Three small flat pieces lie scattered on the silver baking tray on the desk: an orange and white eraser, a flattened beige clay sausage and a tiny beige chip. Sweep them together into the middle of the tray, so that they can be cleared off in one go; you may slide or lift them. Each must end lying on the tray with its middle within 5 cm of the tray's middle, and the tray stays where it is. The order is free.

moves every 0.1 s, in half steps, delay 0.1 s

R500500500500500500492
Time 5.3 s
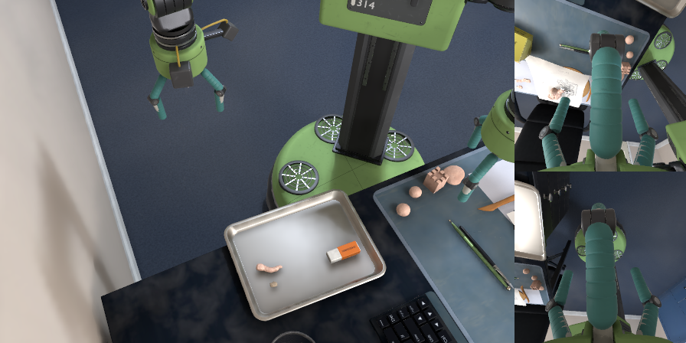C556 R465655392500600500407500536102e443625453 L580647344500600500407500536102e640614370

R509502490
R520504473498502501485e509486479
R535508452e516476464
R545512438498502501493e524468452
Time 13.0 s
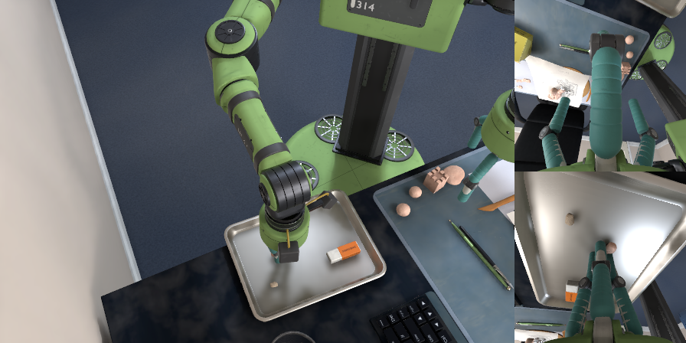C556 R506705340499600496408501540009e484641409 L580647344500600500407500536102e640614370

R525500525502490499500
R523500521502492499500
R520502518500494500500
R513502510500496500500
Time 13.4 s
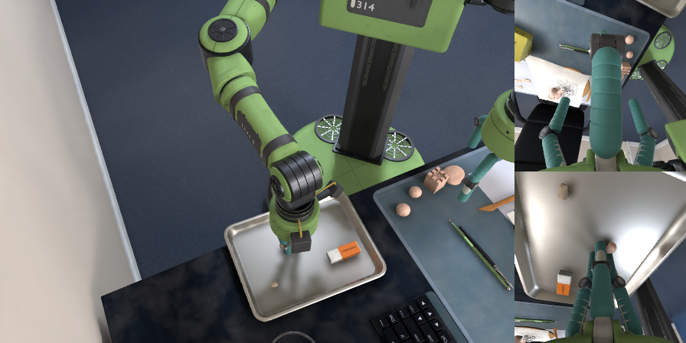C556 R510705345500600496406501535009e481641410 L580647344500600500407500536102e640614370

hold
hold
R501502502
hold
hold
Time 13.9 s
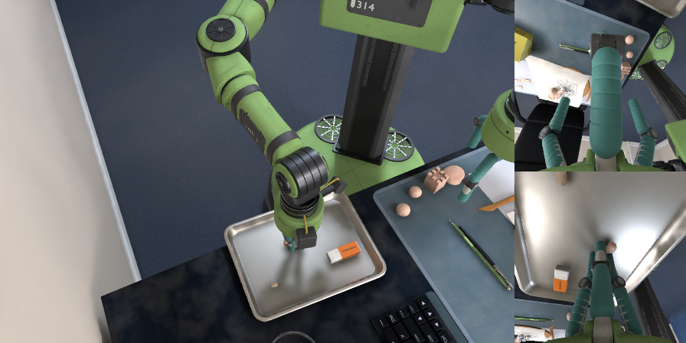C556 R512705346500600496406501533009e481641410 L580647344500600500407500536102e640614370

hold
R500502500500500500509
hold
hold
hold
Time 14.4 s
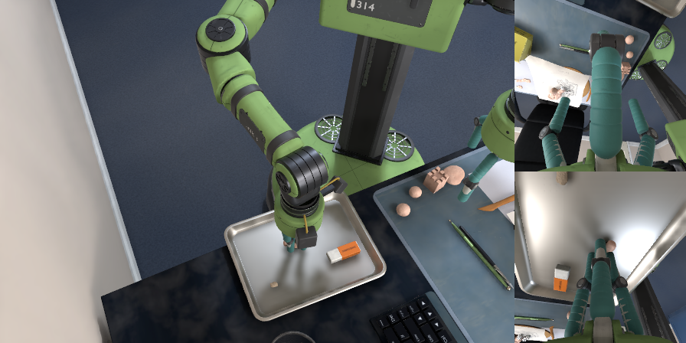C556 R512705346500600496406501533017e481641410 L580647344500600500407500536102e640614370

R500504500500500500509
hold
hold
hold
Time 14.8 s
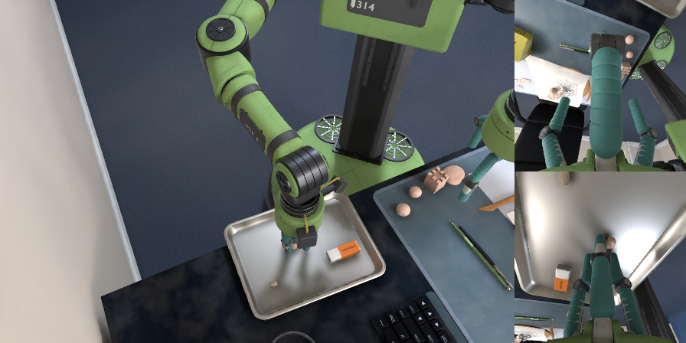C556 R512705346500600496406501533026e481641410 L580647344500600500407500536102e640614370

R500504500
R500502500
R498496501
R498486501500500500504
R497474499
R498462494498496501500
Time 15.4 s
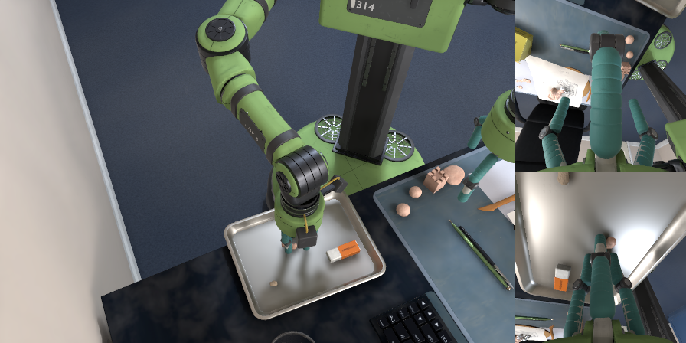C556 R512704346500600497406501533027e480641410 L580647344500600500407500536102e640614370

R496462489496494501500
R493464481495490504504
R490474480495492504504
R492484486497494503496
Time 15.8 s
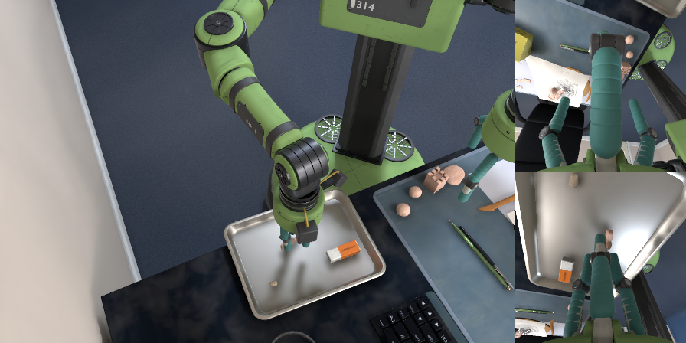C556 R511698344499600495405500530030e481638410 L580647344500600500407500536102e640614370

R495494493498498501500
hold
hold
hold
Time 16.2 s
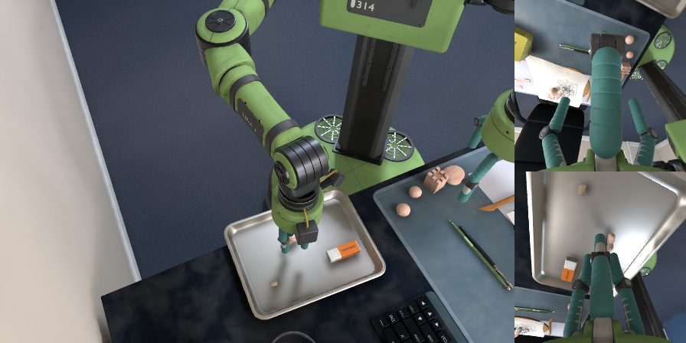C556 R510696343498600493404500528028e481637410 L580647344500600500407500536102e640614370

hold
R497502510502496499492
R493504520504492499484
R487506528506488500500
R486508531506486500500
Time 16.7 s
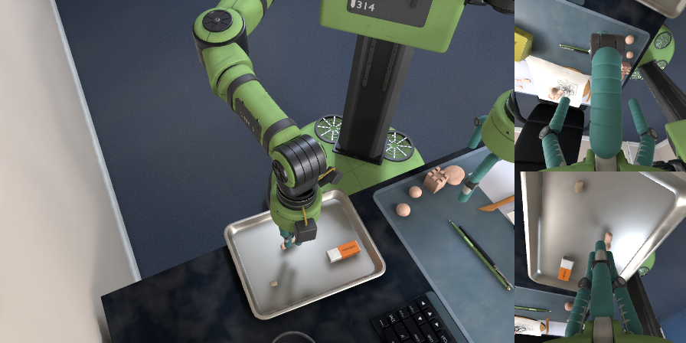C556 R510697345499600495403500526012e480637410 L580647344500600500407500536102e640614370

R486512531506484500497
R489516528506484498500
R490522523506486498500
R495528519506488498500
